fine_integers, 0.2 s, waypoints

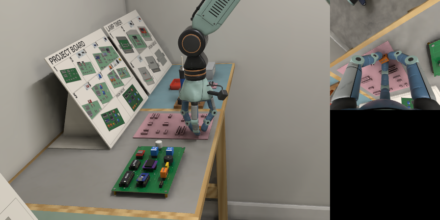R 439 -46 875, 0 0 -100, 92 38 0, 17, tips 0 -16 146, 14 9 146, -14 8 146. Camera 397 1049 1354, 11 -93 -36, -99 -9 -8
43900,-4596,87547,17440,26121,9,1665,0,-1583,14638,1416,854,14649,-1437,832,14635

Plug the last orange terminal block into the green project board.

43904,-4596,87546,17441,26121,10,1012,0,-1441,14640,1018,555,14649,-1298,740,14636
